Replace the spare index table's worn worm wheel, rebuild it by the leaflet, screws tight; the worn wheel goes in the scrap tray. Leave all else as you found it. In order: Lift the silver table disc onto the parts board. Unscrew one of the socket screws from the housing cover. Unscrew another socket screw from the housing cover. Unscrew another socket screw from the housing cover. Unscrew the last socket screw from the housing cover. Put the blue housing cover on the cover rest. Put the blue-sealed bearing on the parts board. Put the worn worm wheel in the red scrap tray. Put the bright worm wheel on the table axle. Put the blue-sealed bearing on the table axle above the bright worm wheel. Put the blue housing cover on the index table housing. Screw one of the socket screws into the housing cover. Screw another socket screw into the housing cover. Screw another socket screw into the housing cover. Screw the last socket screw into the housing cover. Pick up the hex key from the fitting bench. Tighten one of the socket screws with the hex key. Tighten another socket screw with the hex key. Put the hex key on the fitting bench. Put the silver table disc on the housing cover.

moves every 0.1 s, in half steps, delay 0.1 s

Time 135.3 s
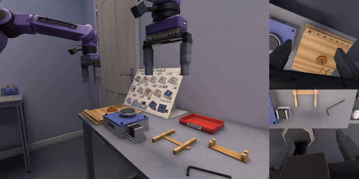C508 R519503343500600500574500433094e439442318 L447513414500600500426500567094e364446404

hold
R500494500 L500494500
R500480500e500482500 L500482500e500482500
R500462500e500464500 L500462500e500464500
R500444500e499448498 L500444500e499448498
R499438498e501444497 L499438498e499444498
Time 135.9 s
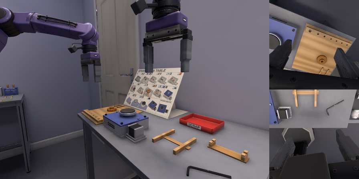C508 R519500344500600500574500433094e439440318 L447510414500600500426500567094e364444404

R500438500e501444497 L500438500e499444498
R500444500e500446500 L500444500e500446500
R500456500e499448503 L500456500e501448502
R500474500e498462505 L500474500e501462502
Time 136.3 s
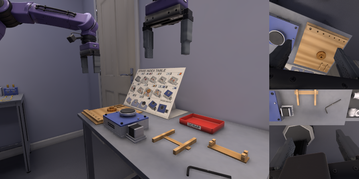C508 R519489343500600500574500433094e439430317 L447499414500600500426500567094e364435403

hold
hold
hold
hold
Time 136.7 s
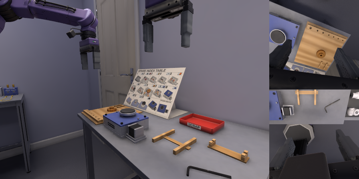C508 R519486343500600500574500433094e439425318 L447496414500600500426500567094e364430404

hold
hold
Re505494484
Re511488469
Re515484463
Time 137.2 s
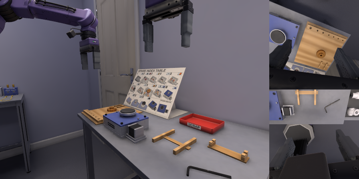C508 R519486344500600500574500433094e439425318 L447496414500600500426500567094e364430404

hold
hold
R498500501
hold
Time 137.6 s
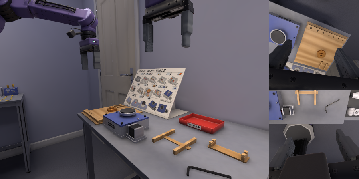C508 R519486343500600500574500433094e441423313 L447496414500600500426500567094e364430404

hold
hold
B501500499
B509500494
B523500484
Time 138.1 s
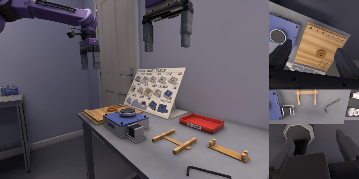C508 R519486343500600500574500433094e441423313 L447496414500600500426500567094e364430404

B539499473
R510506506 B550498465
B556498461
B556498463
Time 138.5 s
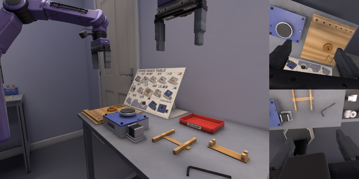C508 R529486344500600500569500428094e450423319 L462496419501600500431500572094e380430414

R498498496 B550499467
L495496496 B538499474
B522500485
R494496497 L494496497
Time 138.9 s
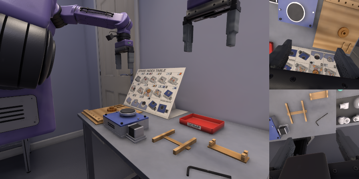C508 R547487344500600500562500422094e465423326 L488497426500600500438500578094e404430428

hold
hold
hold
hold
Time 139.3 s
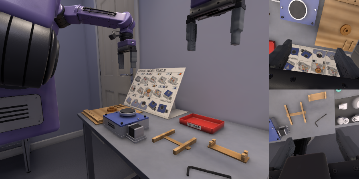C508 R547486343500600500561500421094e466423327 L489496426500600500439500579094e406430429

hold
hold
hold
hold
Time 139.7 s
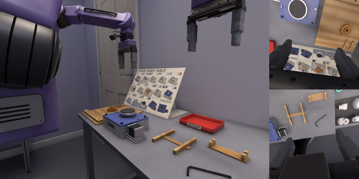C508 R548486344500600500562500421094e466423327 L489496426500600500438500579094e406430429

hold
hold
R500502500
R495512496497504504500e506498495
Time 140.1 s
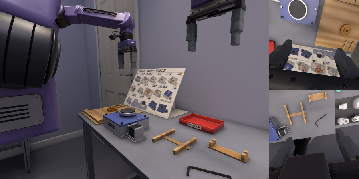C508 R548486344500600500561500421094e466423327 L489496426500600500438500579094e406430429

R487534489495508512500e518498486
R476560481490514521500e534496474
R465586476485516528500e549496459
R451604471479520533500e562498445
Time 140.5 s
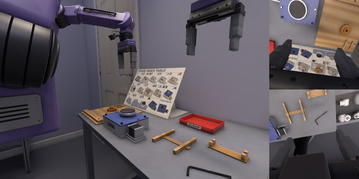C508 R546491342495600498558501419094e468423325 L489496426500600500438500579094e406430429

R437616470473518534500e574504434
R425618473469516532500e582510424
R417614480468510526500e588518414
R415604488471506517500e591528406
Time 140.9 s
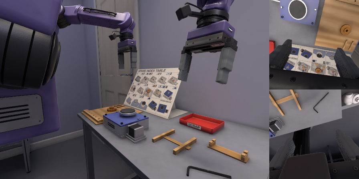C508 R537510337475596485549499413094e480423315 L489496426500600500439500579094e406430429

R418590498477502508500e590540399
R427574511487500496500e585552395
R439558525496498484500e578560394
R451540537507500474500e568566397
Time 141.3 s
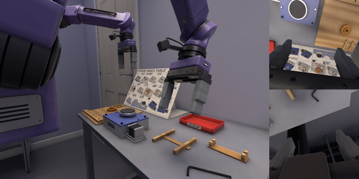C508 R523526336468590471547489412094e495429299 L489496426500600500439500579094e406430429

R463524546517504468500e557570402
R476508553525508466500e546572411
R486496555530512466500e537570420
R495488550532514470500e528564432
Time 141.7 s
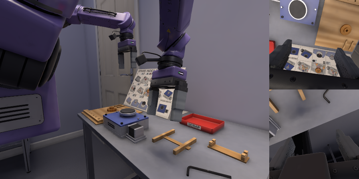C508 R516532343483596478544488411094e506440283 L489496426500600500438500579094e406430429

R498484544530514475500e520554442
R501484533527512482500e512542458
R500488522519508488500e508530471
Re503516485
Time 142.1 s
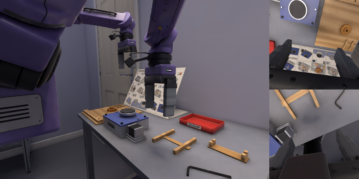C508 R515529351497600496536497407094e510450273 L489496426500600500438500579094e406430429

hold
hold
L501536477
L502574452
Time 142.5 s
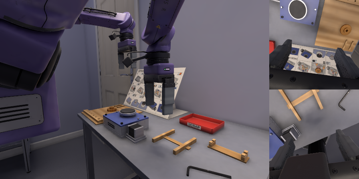C508 R515529352500600500534500406094e510452271 L489496426500600500438500579094e406430429

L502604431
L502612427e536510486
L501612425e541514483
L500612426
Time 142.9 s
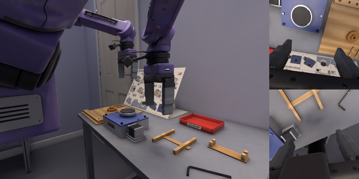C508 R515528352500600500534500406094e510452271 L490511417500600500438500579094e410431427

L500612426
L500606430
L501574450
L500538473
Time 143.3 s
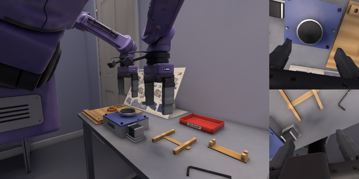C508 R515528352500600500534500406094e510452271 L490530404500600500438499579094e419434422

hold
hold
hold
hold
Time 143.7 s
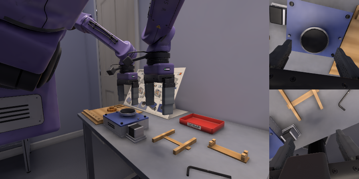C508 R515528352500600500534500406094e510452271 L490534401500600500438500579094e422435421

L500530500
L497556499
L497566499e529524503
L498550501
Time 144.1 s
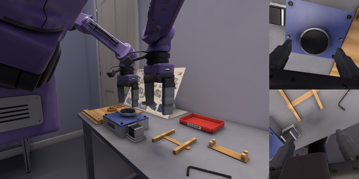C508 R515528352500600500534500406094e510452271 L490538401500600500439500579094e423436420

L500536500
L498528501
L499520498
hold
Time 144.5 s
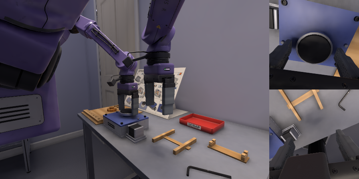C508 R515528352500600500534500406094e510452271 L490546401500600500439500579094e427439421

hold
hold
L498500501500500500460
L498500501500500500460
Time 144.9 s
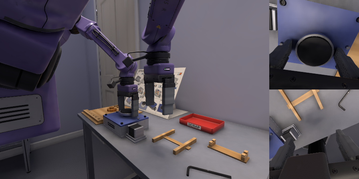C508 R515529352500600500534500406094e510452271 L490547401500600500439500579094e427439421

L500500500500500500460
L500500500500500500490
L500500500500500500490
L500500500500500500490
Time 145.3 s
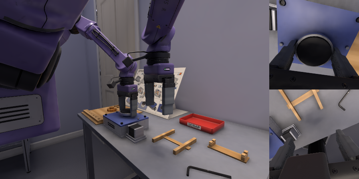C508 R515528352500600500534500406094e510452271 L490547401500600500439500579076e427439421

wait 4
L500470500
L495444507
L477438530
L454460558
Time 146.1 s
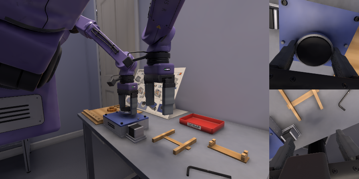C508 R515529352500600500534500406094e510452271 L490544401500600500439500579076e426438421

L433488584e436482556
L425508598
L421518604
L422526601
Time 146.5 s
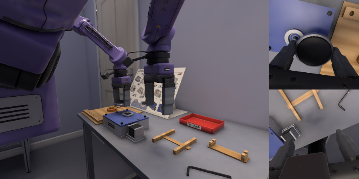C508 R515528352500600500534500406094e510452271 L480539413501600500439500579076e415434428

L428546591
L439568577e479520547
L458584553
L477582530
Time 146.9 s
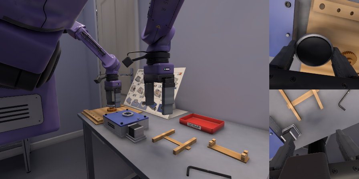C508 R515528352500600500534500406094e510452271 L468546429500600500439500579076e407435437

L490564512
L496542502
hold
L500508500500500500517
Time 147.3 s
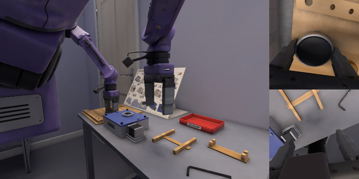C508 R515529352500600500534500406094e510452271 L465558433500600500439500579076e412439440

hold
hold
hold
hold
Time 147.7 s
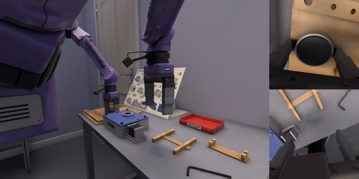C508 R515529352500600500534500406094e510452271 L465559433500600500439500579093e412440440

hold
R490504507500520500494 L500468500
R481508515500540500487 L500440500500506500495
R473512521500554500500e492466536 L504430498499534498500e447484514
R469512523500558500494e491464539 L506444495500570500493e454504533
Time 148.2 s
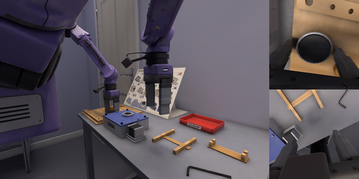C508 R514529353500600500525500403081e510450273 L465555432500600500439500579088e410438439

R469514523500558500500e490466541 L512462494500602500500e466524547
R472516524500558500494e486464543 L517470493500620500493e475534551
R472516524500558500500e485464544 L519476493500630500500e481540550
R469514523500560500493e483466545 L518478491500632500493e486544548
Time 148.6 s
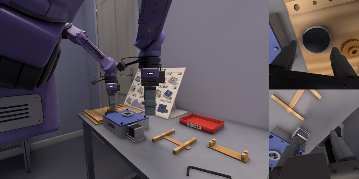C508 R509531357500600500491500400069e508444280 L467547431500600500485500599074e403440446

R469512523500560500500 L520484490500632500500e495546543
R469514523500558500494 L521488489500632500493e501548538
R472514524502558499500 L525494487500632500500e509548534
R472514524503558501494 L528498488500632500493e513548529
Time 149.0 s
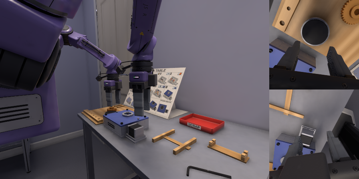C508 R504534361500600499457499410056e505438288 L470544430500600500558500581060e401447453

R471514522503558501500 L528498485500632500500e518548527
R471514522501558502493 L527500486499632498493e518548522
R471514522500558500500 L527500486499632498500e519548519
R470514525500560500494e453468561 L527500486499632498493e520548517
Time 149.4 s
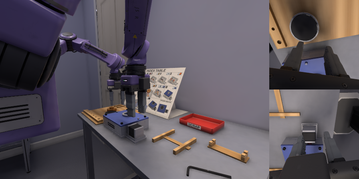C508 R499536365500600500429500429043e500433297 L475543427499600500599501516046e404456458

R470514525500560500500e434460568 L527500486500632500500e521546514
R470514525500558500494e421460573 L527500486500634500493e522546511
R471514522500558500500e417466570 L527500486499634498500e523544509
R471514522502558499493e410472569 L527500486499634498493e522544507
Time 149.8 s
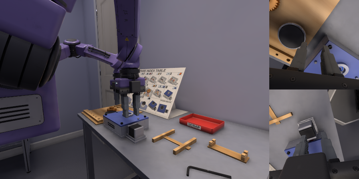C508 R494539369500600499409500458031e490427308 L479543425499600500582501442032e408463460

R471514522502558499500e404478570 L528498485499632498500e522544507
R472514524502558499494e397486571 L528498485499632498492e524544503
R472514524501558502500e397496567 L527500486499632498500e523544501
R474514523501556502500e403504560 L525500487500626500500e522542500
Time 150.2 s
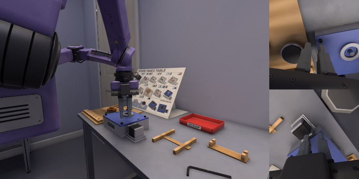C508 R489541373501600500400501491018e474423320 L484543423500600500517500401017e412471461

R481508516501540502500e431506540 L518500491500590500500
hold
R496500502
hold
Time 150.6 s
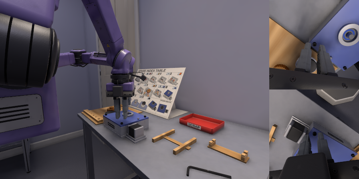C508 R485543376500600500401500517018e461423328 L487543421499600500460499408017e415476461

R499500498500500500500
hold
R500508500 L500508500
R499524498 L500522500
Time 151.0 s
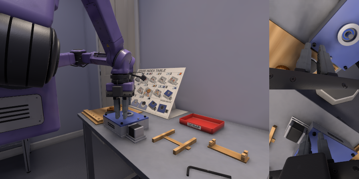C508 R485543376500600500402500518018e461423328 L488543421499600500459500409017e415477461

R499532498 L501532497
R499532498 L502532499
R500522500 L500522500
hold
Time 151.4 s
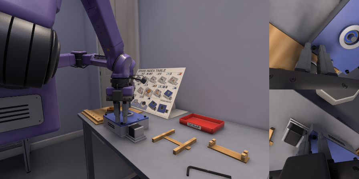C508 R485547376500600500402500518018e462425332 L488547421499600500459500409017e416478461

hold
hold
hold
R500500500500450500482 L500500500500452500482
